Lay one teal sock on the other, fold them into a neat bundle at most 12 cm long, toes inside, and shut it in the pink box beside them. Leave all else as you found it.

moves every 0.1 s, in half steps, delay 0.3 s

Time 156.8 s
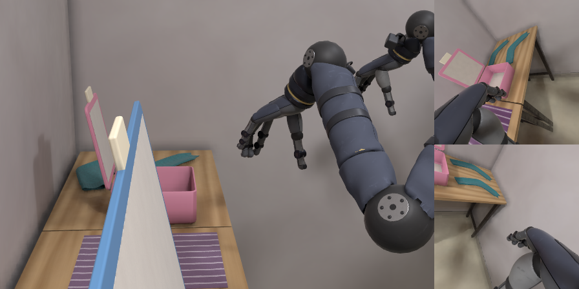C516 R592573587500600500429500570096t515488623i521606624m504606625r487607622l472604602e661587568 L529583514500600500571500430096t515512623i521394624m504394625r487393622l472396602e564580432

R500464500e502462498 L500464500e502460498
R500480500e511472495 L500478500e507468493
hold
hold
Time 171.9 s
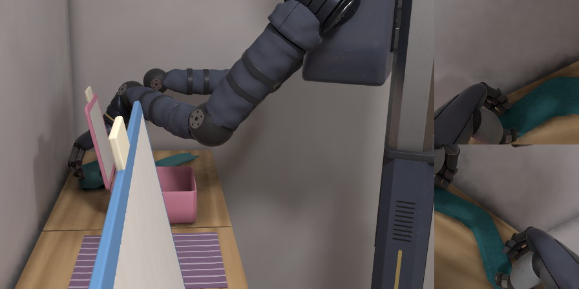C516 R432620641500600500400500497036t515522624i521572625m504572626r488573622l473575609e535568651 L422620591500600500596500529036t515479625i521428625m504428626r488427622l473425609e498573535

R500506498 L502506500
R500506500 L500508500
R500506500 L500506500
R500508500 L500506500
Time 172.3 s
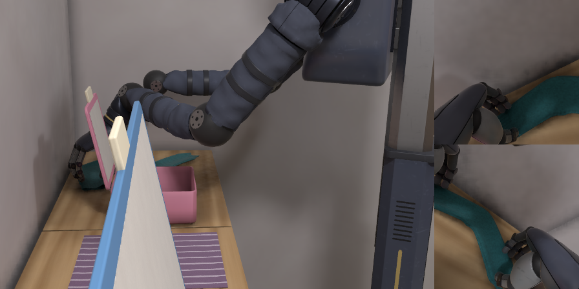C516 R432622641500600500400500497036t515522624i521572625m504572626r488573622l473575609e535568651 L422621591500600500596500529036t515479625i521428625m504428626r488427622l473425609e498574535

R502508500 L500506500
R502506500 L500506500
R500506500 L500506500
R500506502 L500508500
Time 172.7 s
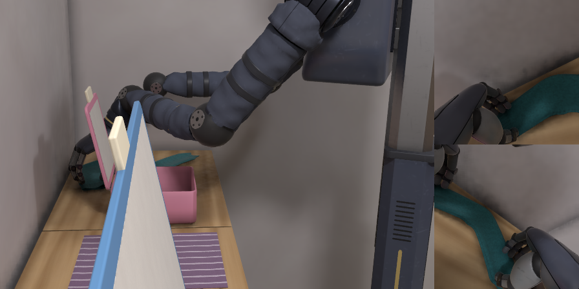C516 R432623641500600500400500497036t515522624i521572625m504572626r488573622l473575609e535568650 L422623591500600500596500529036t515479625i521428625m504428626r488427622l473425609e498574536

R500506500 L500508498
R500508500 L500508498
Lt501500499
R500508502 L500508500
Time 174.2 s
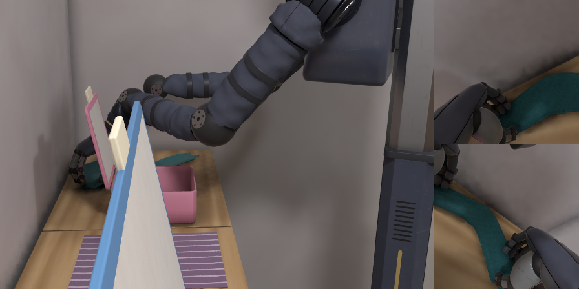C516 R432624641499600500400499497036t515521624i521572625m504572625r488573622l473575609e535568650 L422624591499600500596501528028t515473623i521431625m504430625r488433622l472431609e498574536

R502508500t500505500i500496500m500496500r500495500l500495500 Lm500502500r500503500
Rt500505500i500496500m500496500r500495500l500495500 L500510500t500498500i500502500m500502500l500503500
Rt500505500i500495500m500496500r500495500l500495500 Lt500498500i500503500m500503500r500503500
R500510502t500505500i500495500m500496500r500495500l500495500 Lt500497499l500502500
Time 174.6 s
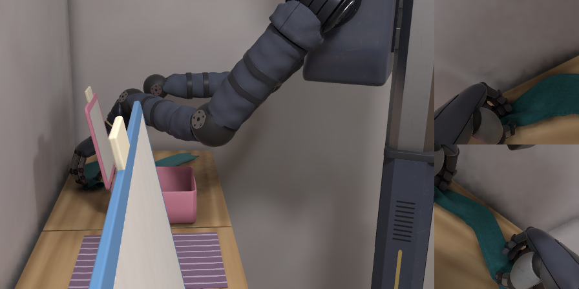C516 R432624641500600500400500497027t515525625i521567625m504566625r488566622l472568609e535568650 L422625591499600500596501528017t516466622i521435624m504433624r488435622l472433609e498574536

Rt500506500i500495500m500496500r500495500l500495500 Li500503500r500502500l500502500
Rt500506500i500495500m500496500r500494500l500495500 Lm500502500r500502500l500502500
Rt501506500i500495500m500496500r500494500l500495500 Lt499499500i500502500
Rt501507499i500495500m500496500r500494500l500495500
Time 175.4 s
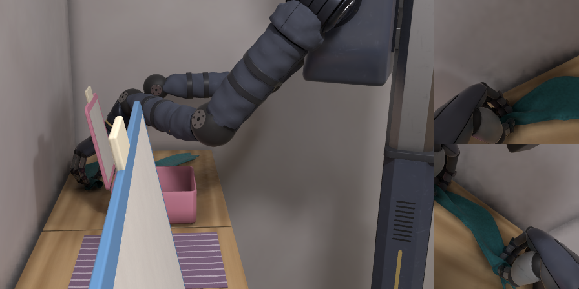C516 R432624641499600500400499497007t515535625i521557626m504557625r488552622l472556609e535568650 L422625591499600500596501529009t516463622i521439624m504438624r488440622l472437609e498574536

Rt500506500i500494499m500495500 Lt500499500i500501500m500501501r500501500
Ri500494498m500495500 Lt500499500i500501500r500502500
Rt501506498m500498499l500499500 Lm500501500l500501500
Rt501511496i499492497m500497498 Lt500498500i500502500m500501500
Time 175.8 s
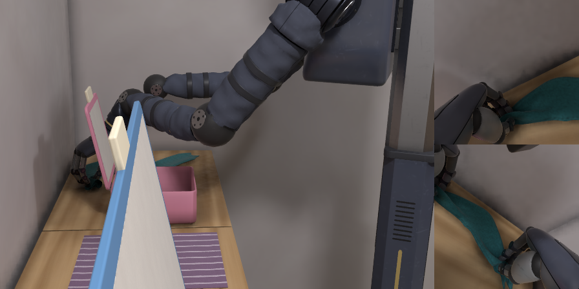C516 R431624641499600500400499497000t515537625i521552626m504552626r488548622l473550609e535568650 L422625591499600500596501529007t516461622i521441624m504439624r488441622l472439609e498574536

Rt502516494i498490496m500496497 Lm500501500r500501500
Rt502516495m500496498
Lt500498499i500502500m500501500r500501500l501501500
Lm500501500r500501500l501502500
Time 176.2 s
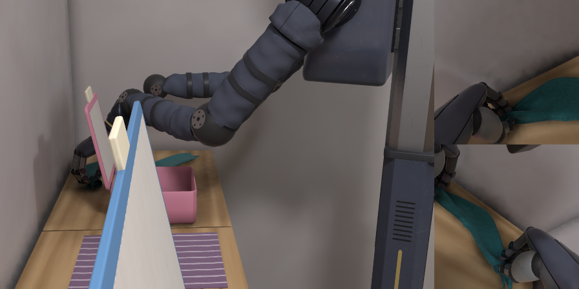C516 R431624641499600500400499497000t514538625i522551626m504551626r488547622l473549609e535568650 L422625591499600500596501529004t516460622i521442624m504440624r488443622l472440609e498574536

Rt503521492i499487495m501495497 Lt500493498i500504499m500503500
Rt504527489i499484493m501493496 Lt501487495i500507498m500504499l500501500
Lt501487495m500504499r500501500
Rt504527489 Lt501487495i499508497m500503499l500501500
R502508502 L502508498m500503499r500502500
R502504502 L502504498i499509497
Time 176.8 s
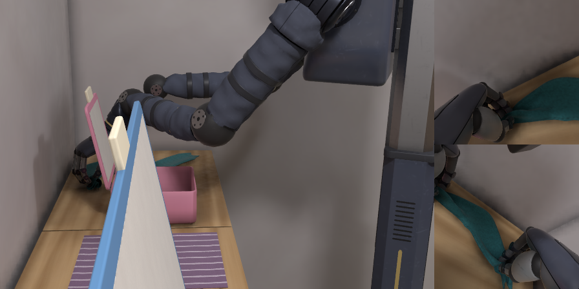C516 R432624641499600500400499497000t513538625i518551626m504551625r488547622l473549609e535568650 L422625591499600500596501529000t516458621i521443624m504443624r488444622l473442609e498574536

R502500502 L500500498t501487494i500510497m500503499l500501500
R504494502 L500494498r500501500l500501500
R504490502 L502488498500498498500t501486494m500503499
R504486500500502498500 L502484500m500503499l500501500
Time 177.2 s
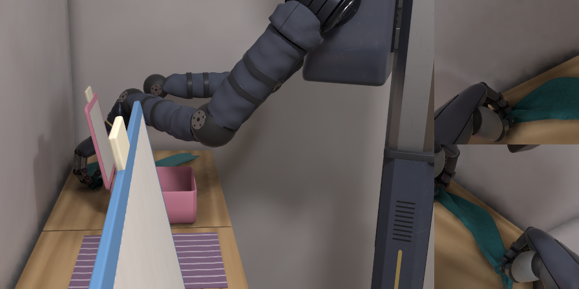C516 R432624641500600500400500497000t513538625i517552626m504551625r488547622l473549609e535568650 L422625591499600500596501528000t516458622i520442624m504444623r488446622l473443609e499574536

R504482498 L502482502500500498500i499511496r500501500
R502480500 L504482502m500503499l500501500
R504482500 L504482500
R506482501 L506482501
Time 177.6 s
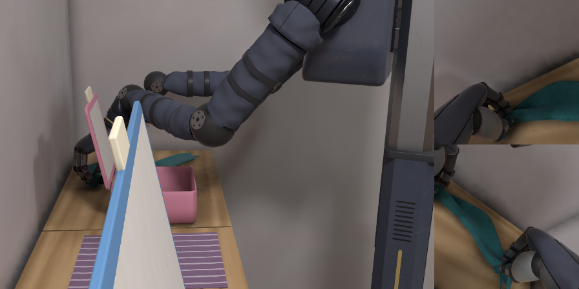C516 R433622641501600500400501497000t513538625i517552626m504551625r488547622l473549609e536569651 L422622591500600500596500529000t516457621i521443625m504445623r488446622l473444609e498574536

R508484501 L508482501
R508484501 L508484501m501503499
R508486501 L506484499
R506486501 L506486499t501486494
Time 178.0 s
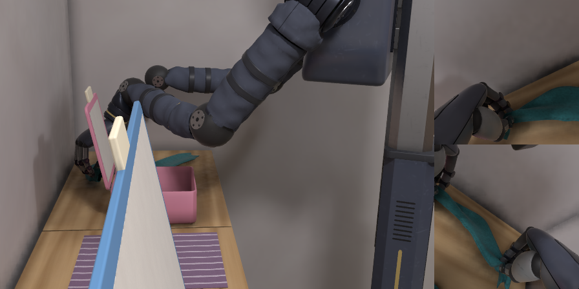C516 R433618641500600500400500498000t513538625i517552626m504551625r488547622l473549609e537569652 L424618592501600500596499529000t516457622i521443625m504445623r488447622l473445609e498574535

R506488501 L508488501
R506492501 L508492501
R504494500 L506494501
R502496500
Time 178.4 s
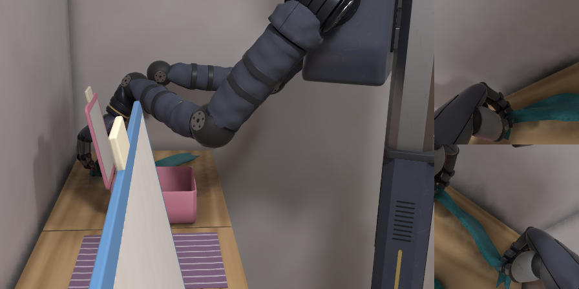C516 R435614642500600500400500497000t513538625i517552626m504551625r488547622l473549609e538569653 L425615591501600500596499529000t516457622i521443625m505445624r488447622l473445609e498574535

hold
hold
hold
hold
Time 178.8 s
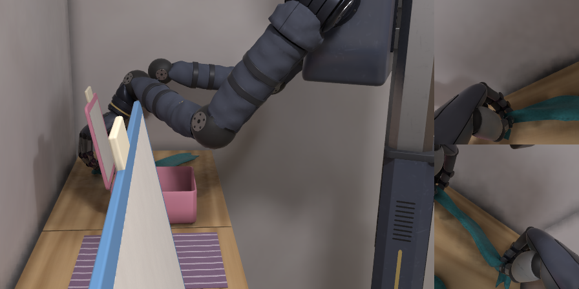C516 R436613642501600500400501497000t513538625i517552626m504551625r488547622l473549609e539569654 L426614592501600500596499529000t516457622i521443625m505445624r488447622l473445609e499574535

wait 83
R504494500 L504494500
R508488501 L506488501
R510484501 L510484501
R510482501 L512482503
R512482499 L514482501
R516482500500498500500 L514482501
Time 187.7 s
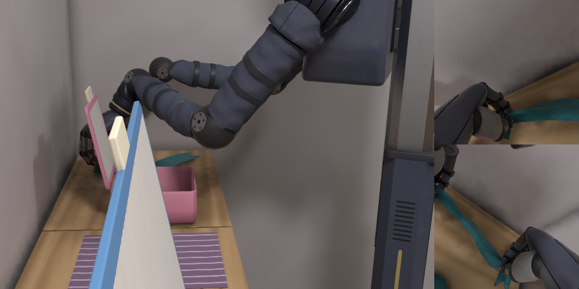C516 R437612642501600500400501497000t513538625i517551626m504551625r488547622l473549609e539570655 L427612592501600500596499529000t516457622i521443625m505445624r488447622l473445609e499575534

R518482502 L518482502
R518484502 L520482502
R520486500 L522484502
R522488500 L522488502
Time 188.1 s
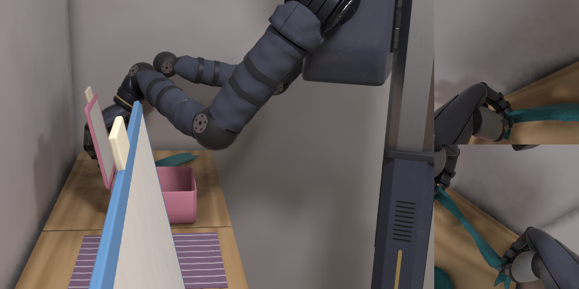C516 R439608642500600500400500497000t513538625i517551626m504551625r488547622l473549609e541570656 L430609592501600500596499529000t516457622i521443625m505445624r488447622l473445609e500575534

R526492503 L526492503
R530494503 L528492503
R532492503 L532492503
R532492503 L532492503e509508493
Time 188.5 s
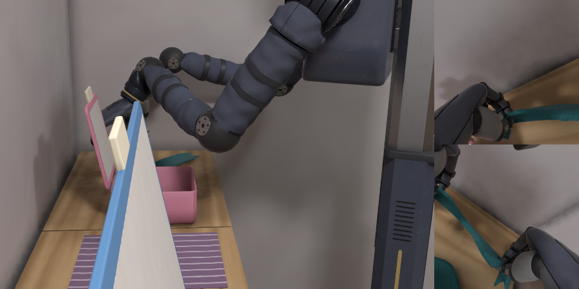C516 R444605642500600500400500497000t513538625i517551626m504551625r488547622l473549609e545571658 L434606592501600500596499529000t516457622i521443625m505445624r488447622l473445609e501576534

R534494503 L534494503
R532496503 L532496501
R532498503 L534498503
R532498501 L534498503
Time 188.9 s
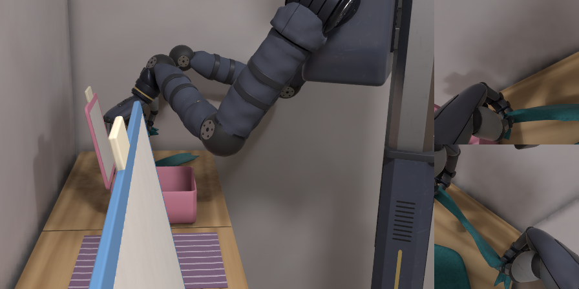C516 R451604643500600500400500497000t513538625i517551626m504551625r488547622l473549609e550573661 L441604593500600500596500529000t516457622i521443625m505445624r488447622l473445609e504578533

R532502505 L532498503
R529502507 L530502505
R529506511 L529504507
R529510515 L527504509
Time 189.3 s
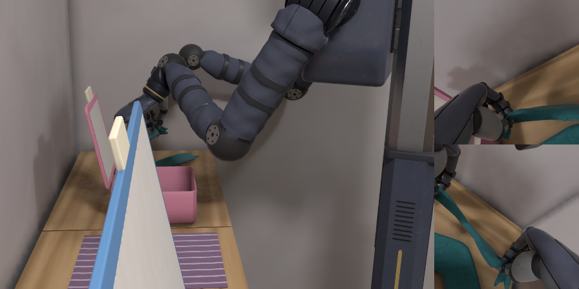C516 R457603642500600500400500496000t513538625i517551626m504551625r488547622l473549609e556575663 L448603593501600500596499529000t516457622i521443625m505445624r488447622l473445609e507580532

R530512517 L527506513498502502500
R528510519 L525508515
R528512521 L525506515
R526512521 L523506514
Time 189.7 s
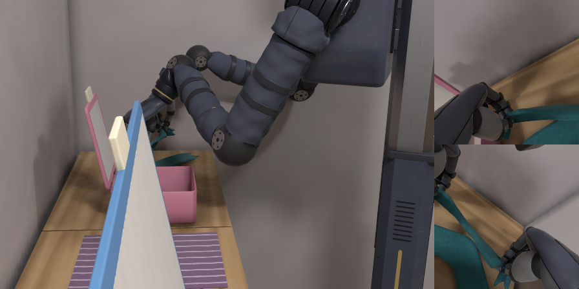C516 R462604641500600501400500496000t513538625i517551626m504551625r488547622l473549609e561577664 L453604592501600501596499529000t516457622i521443625m505445624r488447622l473445609e510582532

R524512522 L521506514
R520512522 L519506516
R516508524
R503500514498500500500 L501496514
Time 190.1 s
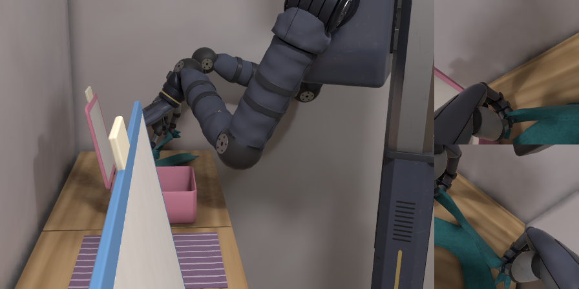C516 R466606641501600501400501496000t513538625i517551626m504551625r488547622l473549609e565577665 L457606592500600501596499528000t516457622i521443625m505445624r488447622l473445609e513583531

hold
hold
R498506516 L497502510
L499502510
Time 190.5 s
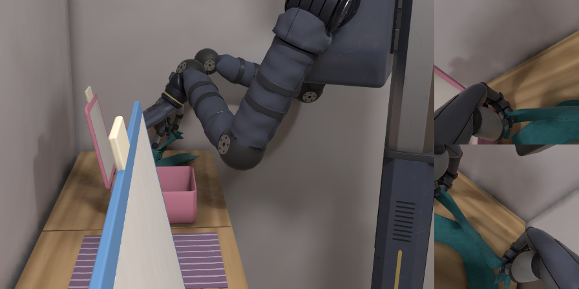C516 R468606641501600500400501496000t513538625i517551626m504551625r488547622l473549609e567578666 L458606593500600500596500528000t516457622i521443625m505445624r488447622l473445609e514584531

R499504512e501504492 B500500500
R499504512498500500500e502510484
Re502512480
hold
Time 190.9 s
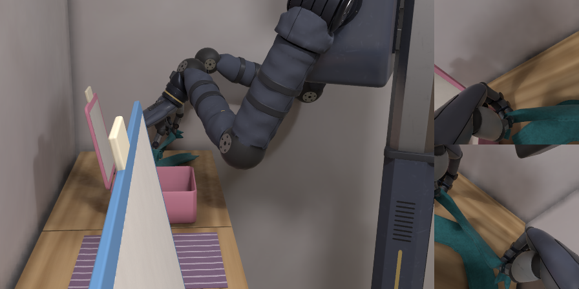C516 R468605641500600500400500496000t513538625i517551626m504551625r488547622l473549609e566578665 L459606593500600500596500528000t516457622i521443625m505445624r488447622l473445609e513584531

R501498494 L501498494
hold
hold
hold
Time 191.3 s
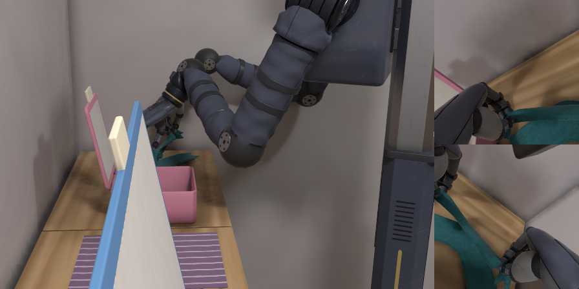C516 R468606643501600499400501496000t513538625i517551626m504551625r488547622l473549609e566580662 L458606595500600500596500528000t516457622i521443625m505445624r488447622l473445609e513584531

hold
hold
hold
hold
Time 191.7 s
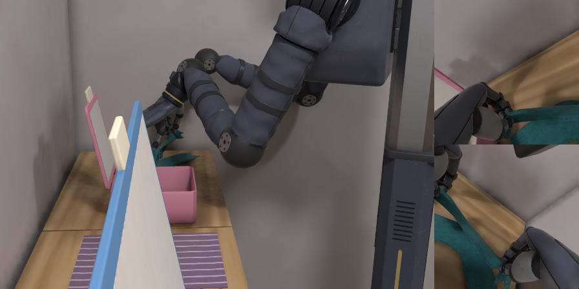C516 R468606643501600499400501496000t513538625i517551626m504551625r488547622l473549609e566580662 L458606594500600499596500528000t516457622i521443625m505445624r488447622l473445609e513584531

hold
hold
hold
hold
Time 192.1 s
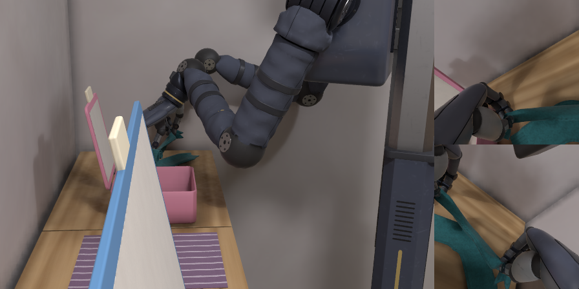C516 R468606643501600499400501496000t513538625i517551626m504551625r488547622l473549609e566580662 L458606594500600500596500528000t516457622i521443625m505445624r488447622l473445609e513584531

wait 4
Re500510482
Re500522456
Re500526438
Re497524433
Re495522433 L500500500
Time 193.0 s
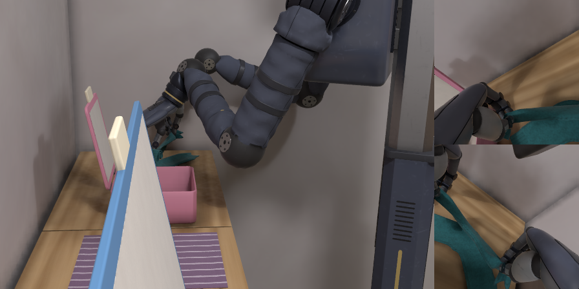C516 R468606643501600499400501496000t513538625i517551626m504551625r488547622l473549609e566580661 L458606594500600500596500528000t516457622i521443625m505445624r488447622l473445609e513584531

Re495514451
hold
hold
hold
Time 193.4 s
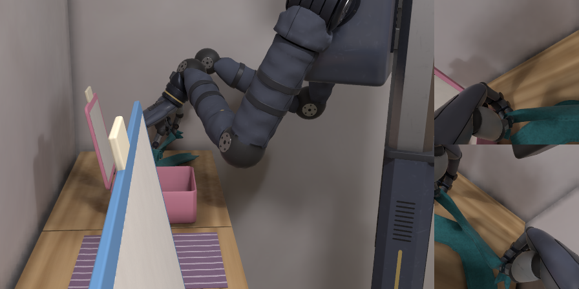C516 R468606642500600499400500496000t513538625i517551626m504551625r488547622l473549609e566586647 L458606594500600500596500528000t516457622i521443625m505445624r488447622l473445609e513584531

hold
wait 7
R500502500 L500504500
R500506502e505498515 L500506500
R500510502e506496521 L500510500
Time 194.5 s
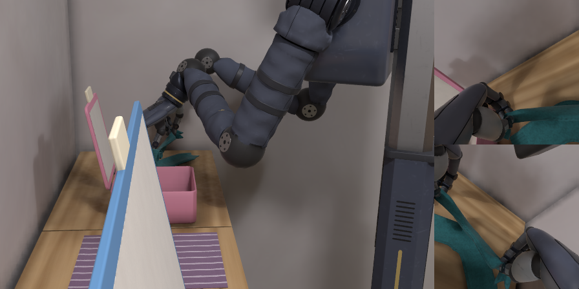C516 R468606643501600500400501496000t513538625i517551626m504551625r488547622l473549609e565586645 L458606594500600500596500528000t516457622i521443625m505445624r488447622l473445609e513584531

R500510504e506496519 L500512500500498500500
R500512502e507500511 L500512500
R502514502502502502500 L502512500
R504516502 L502514498
